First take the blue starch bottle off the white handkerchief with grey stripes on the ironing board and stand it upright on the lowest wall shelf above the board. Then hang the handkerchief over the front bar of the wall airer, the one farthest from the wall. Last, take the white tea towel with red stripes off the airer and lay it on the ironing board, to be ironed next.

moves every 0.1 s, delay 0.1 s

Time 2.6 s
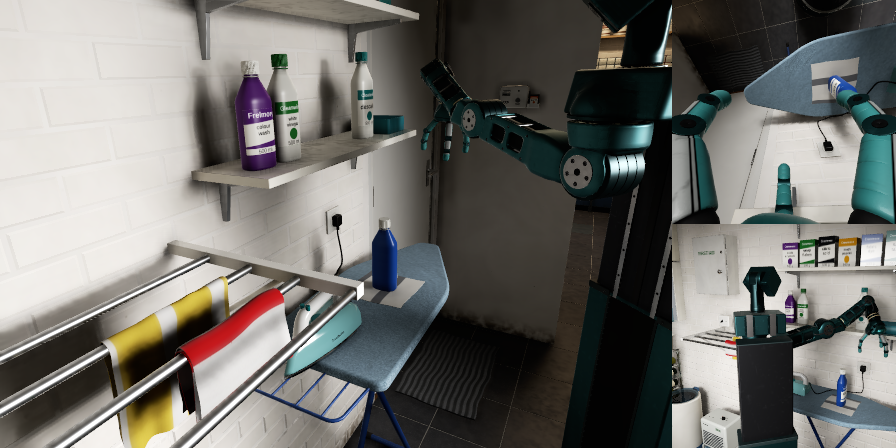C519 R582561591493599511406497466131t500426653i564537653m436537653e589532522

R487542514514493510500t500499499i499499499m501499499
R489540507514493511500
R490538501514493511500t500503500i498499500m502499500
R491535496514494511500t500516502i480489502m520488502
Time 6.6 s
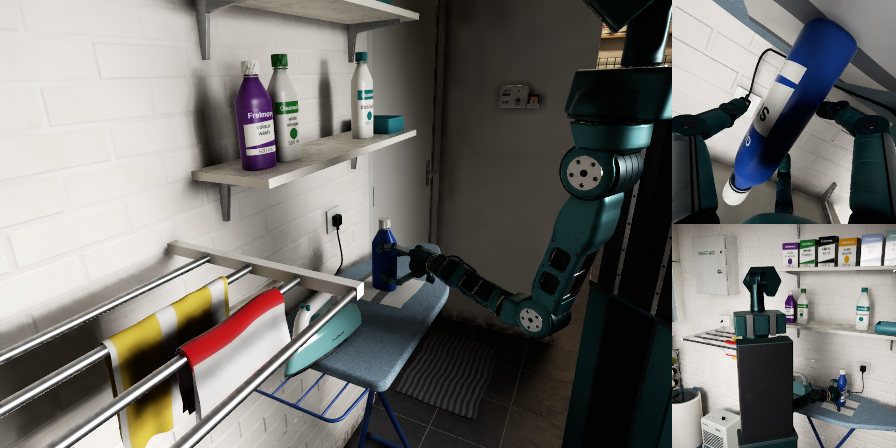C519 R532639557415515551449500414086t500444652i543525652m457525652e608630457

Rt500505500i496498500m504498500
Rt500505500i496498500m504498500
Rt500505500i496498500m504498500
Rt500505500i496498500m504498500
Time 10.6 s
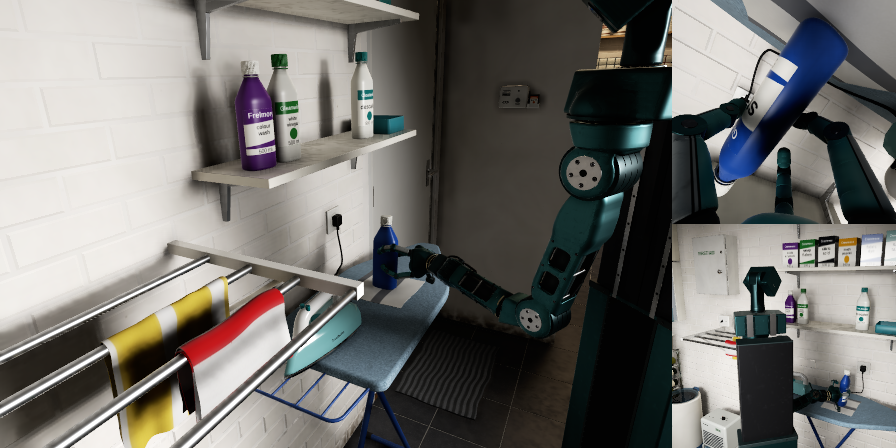C519 R532639557415516551449500414061t500443652i516509655m464521653e608630457

hold
Rt500501500i492495498
Ri491495498
Rt500511500i485491491m512493497
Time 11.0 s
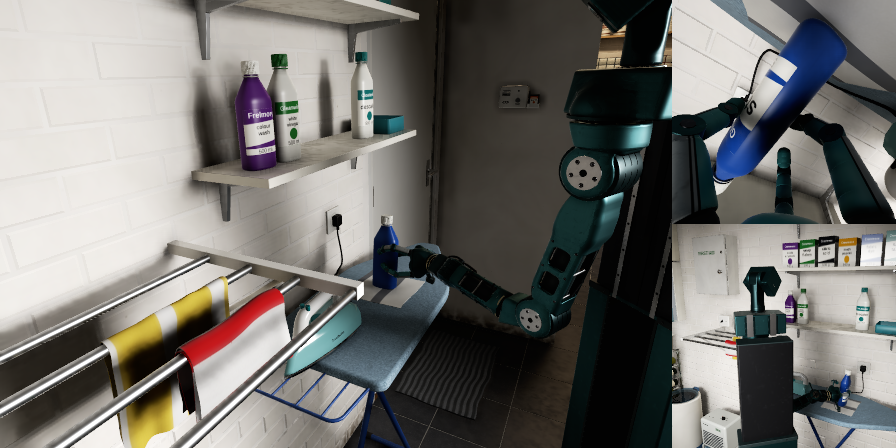C519 R532639557415516551449500414060t500441652i512507655m464521653e608630457

Rt500523498i475486482m524486492
Rt500532495i469482472m532482486
Ri471483474m523487489
Rt500534495i470483475m512493494
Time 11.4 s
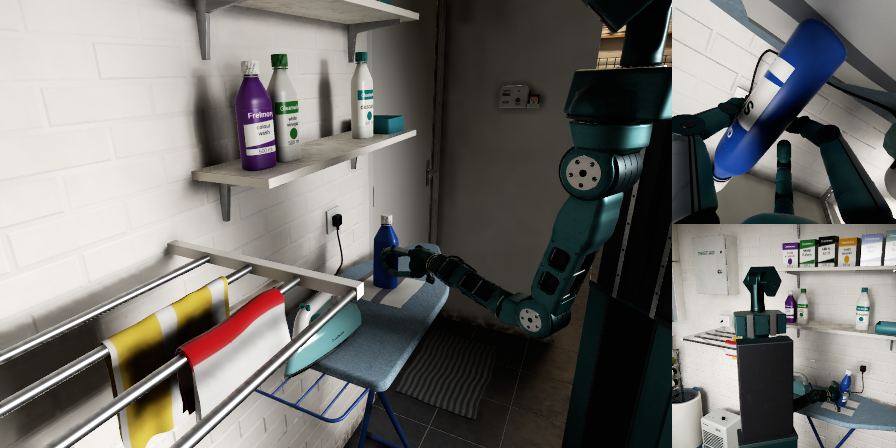C519 R532639557415516551449500414041t500441652i507504652m484509646e608630457

Rm502499500
Rm500500501
R500498499
hold
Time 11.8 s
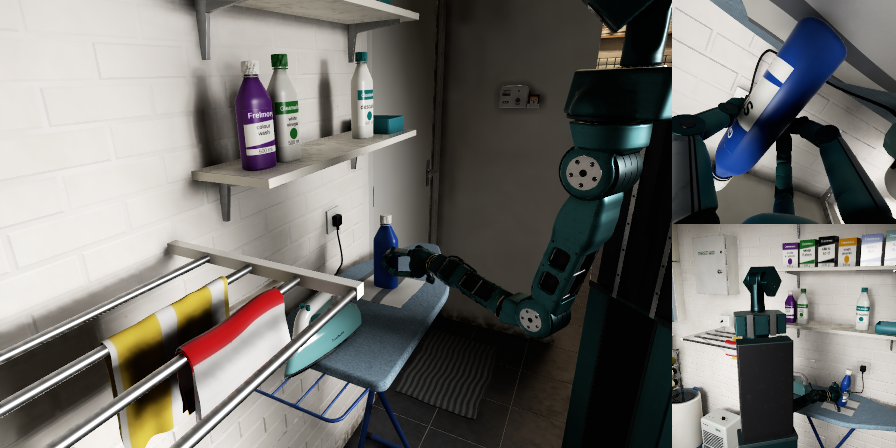C519 R532639557415516551449500414033t500441652i506504652m493504642e608630457

hold
R501498500
hold
Rt500533495i472484476
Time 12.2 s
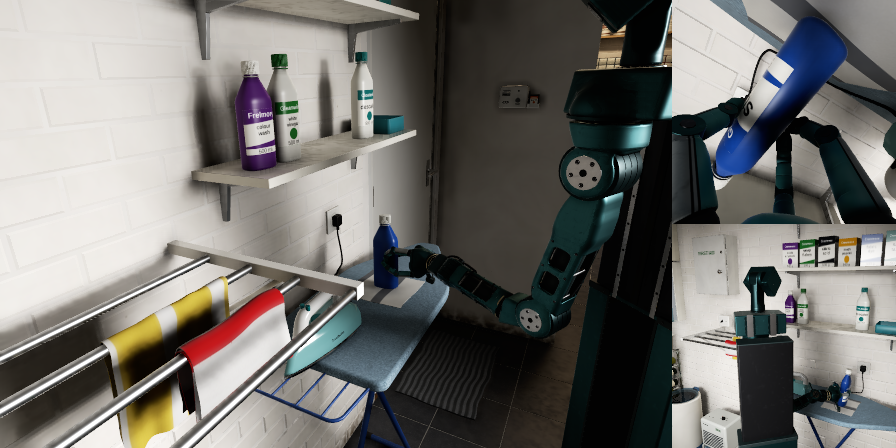C519 R532639557415516551449500414033t500441652i506503652m493504642e608630457

Rt500525497i487492489m491505505
Rt500510500i520511501m471517510
Rt500500501i543525501m458524510
Rt500496500i542524500m463521506
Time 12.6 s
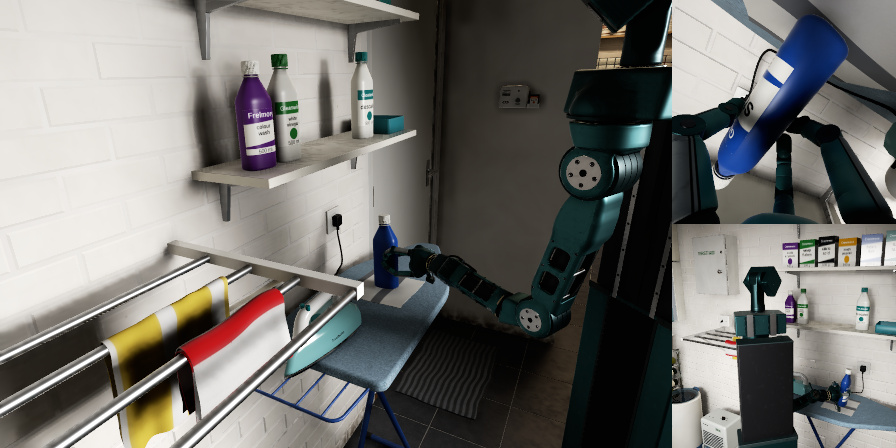C519 R532639557415515551449500414041t500443652i510506653m485509647e608630457

Rt500492500i540523496
Rt500496499i517510497
Rt500499500i505503499
Rt500501500i497499501
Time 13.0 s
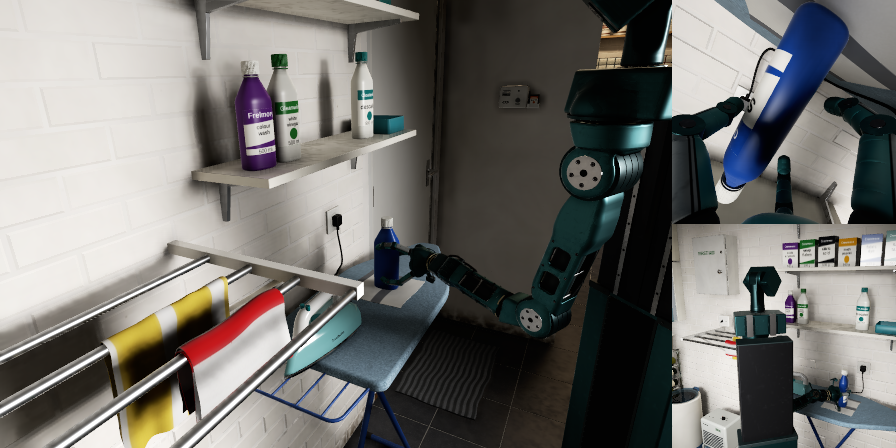C519 R533638557415515551449500414105t500439652i555532651m449529653e608630457

R500500499
hold
hold
hold
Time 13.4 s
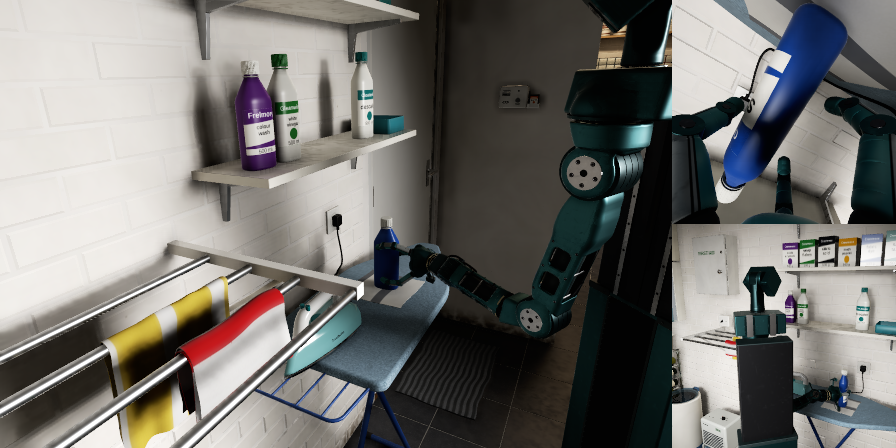C519 R533638557415515551449500414104t500440652i553530652m448530653e608630457

hold
hold
R500501500
hold
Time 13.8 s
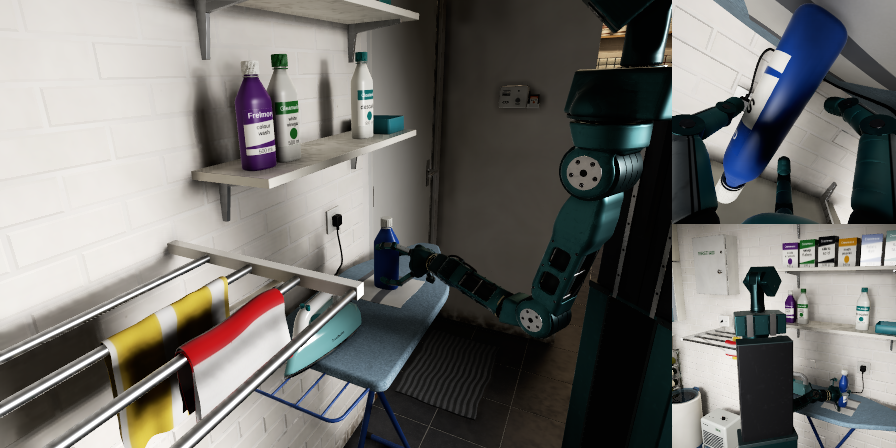C519 R533638557415515551449500414103t500440652i552530652m448530653e608630457

hold
hold
R503500503t500505500i495497500m504498500
R505500506t500511500i490494500m509495500
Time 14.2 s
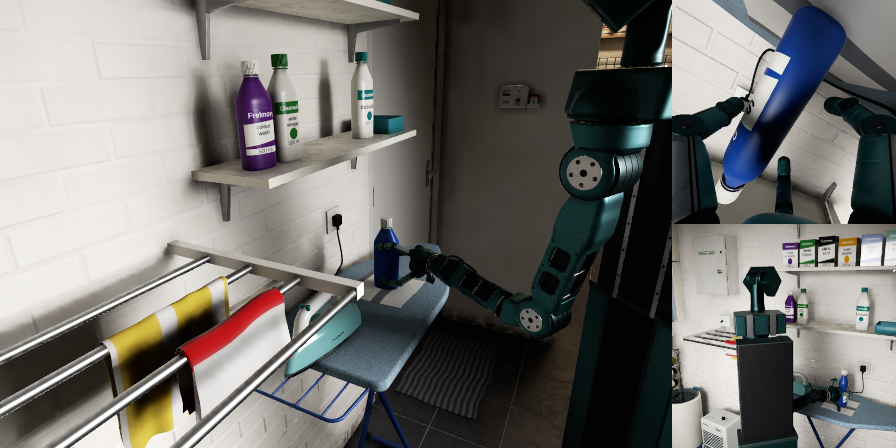C519 R532639557415516551449500414103t500440652i552530652m448530653e608630457

R504500505t500511500i490494500m510494500
R502500502t500508500i490494500m510494500
Rt500506500i491495500m510494500
Ri496498500m504497500
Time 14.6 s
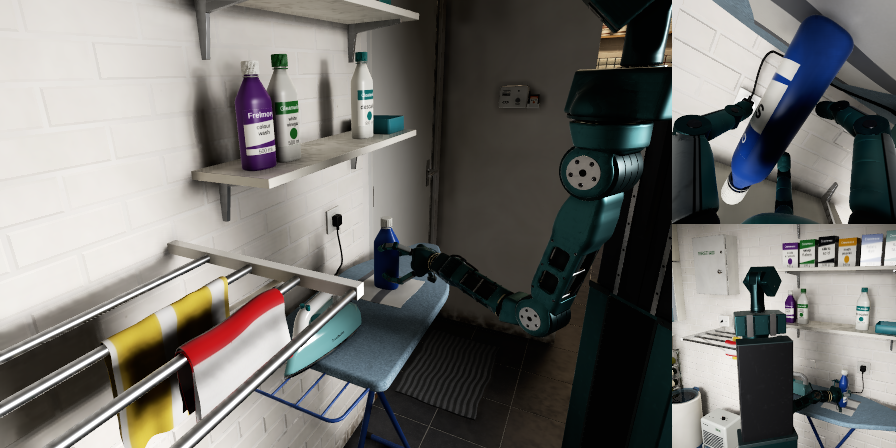C519 R534639559415515551449500414081t500451652i542524652m458524653e608629458

Rt500504500i496497500m504497500
Rt500501500
Rt500509498i488493497m513493496
Rt500519495i477487492m524486491
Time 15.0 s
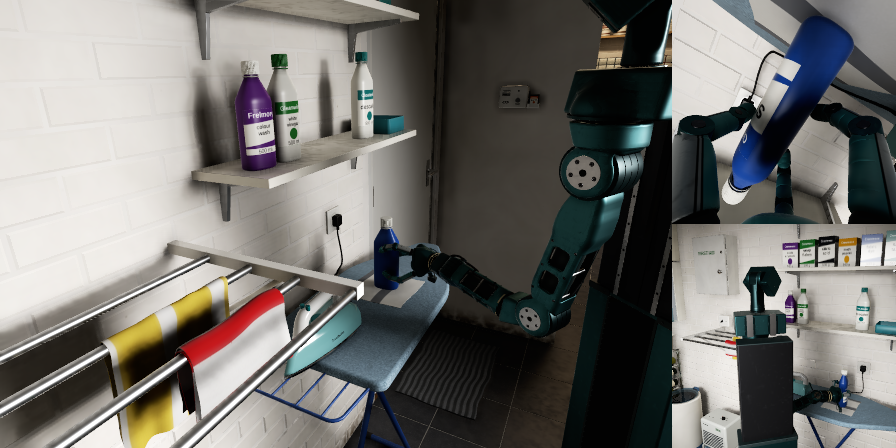C519 R534639559415515551449500414071t500454653i537521653m463521653e608629458

Rt500525493i472484489m529483488
Rt500521495i482490494m520488493
Rt500518496i491494497m508495498
Rt500514498i500498500m500499501
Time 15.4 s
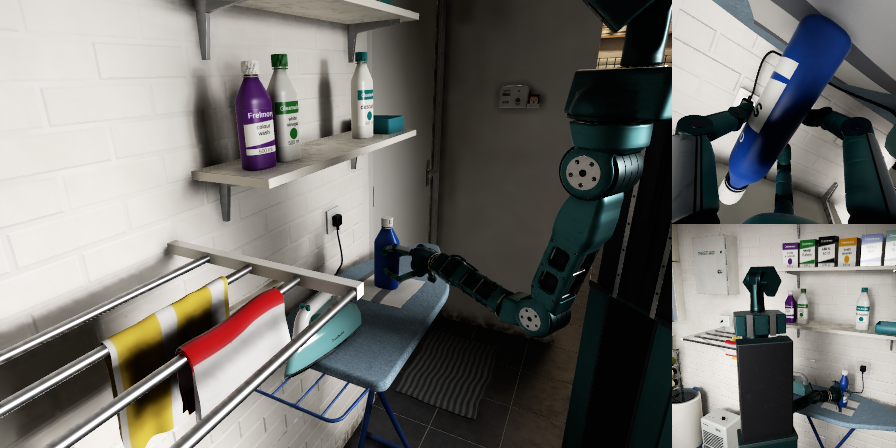C519 R534639558415516551449500414055t500453652i526515650m474515650e608629458

Rt500511499i504500501m495500502
Rt500508499i508501501m493501501
Rt500506499i508501501m493501501
Rt500505500i504502501m498501500
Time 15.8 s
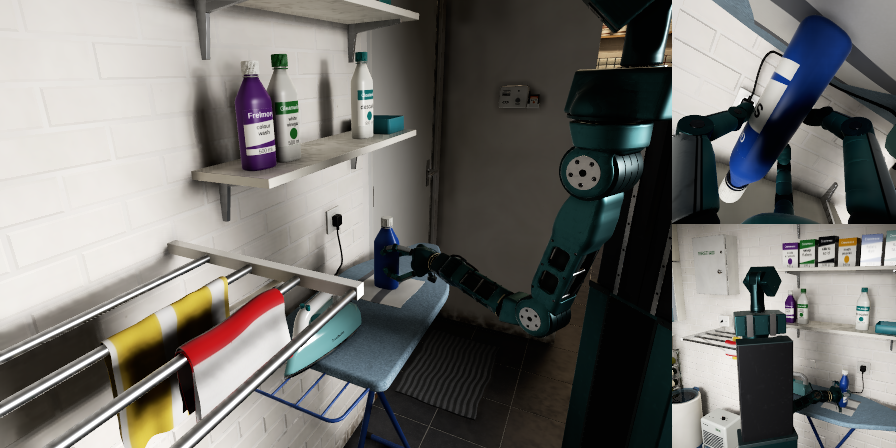C519 R534639559415515551449500414059t500453652i529517651m471517652e608629458

Rt500506499i497498499m504498498
Rt500514498i485492495m515492495
Rt500523494i474486489m526486489
Rt500526492i474486488m527485487
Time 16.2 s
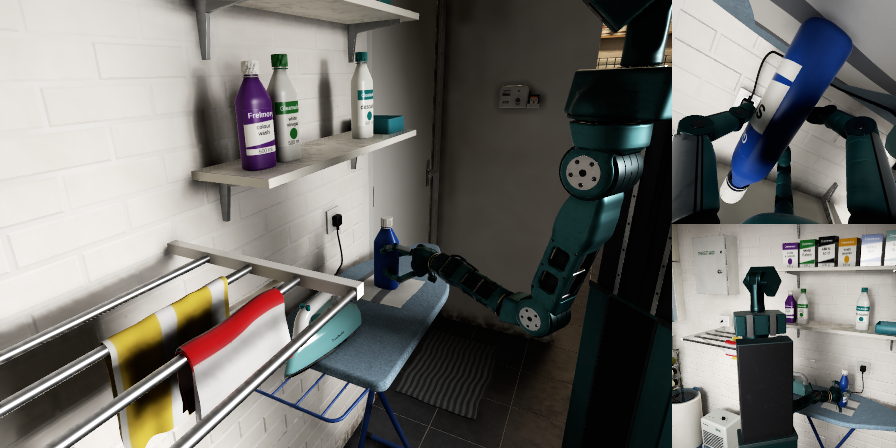C519 R534639559415515551449500414061t500454652i530517651m469518651e608629458

Rt500531491i475486488m526486488
Ri480489491m520489491
Ri483490492m518490492
Rt500533492i484491493m516491493
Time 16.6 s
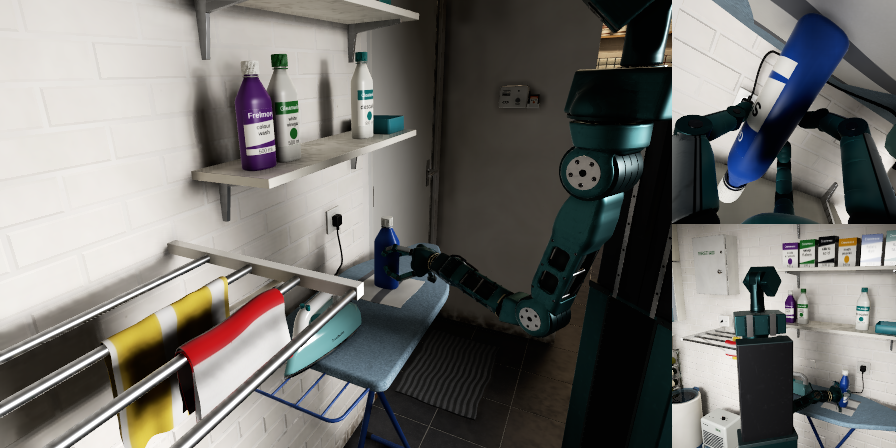C519 R534639558415516551449500414050t500451652i523513649m478513649e608629458

Rt500532492i485491493m515491493
R500498500t500530493i487491494m513491494
R500488500i488491494m512491494
R500475500t500529493i489491495m511491495
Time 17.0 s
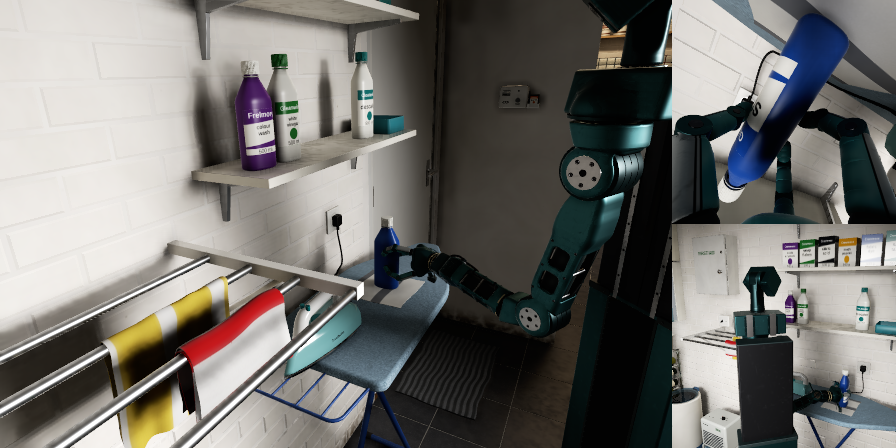C519 R534639558415516551449500414050t500451652i523513649m478513650e608629458

R500462499501501501500i490491495m510491495
R501456496501502500500i490490495m510491495
R502451493501504500500t500528493i491490495m509491495
R503448490500505501500i491490495m508491495
